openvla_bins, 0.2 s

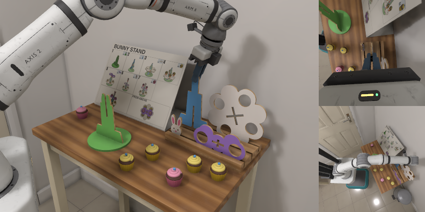R 125 -96 954, -26 75 60, 65 -32 69, 5. Base. Camera 553, 0 -91 -42

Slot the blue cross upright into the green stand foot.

121 118 126 128 117 121 0 128 128 128
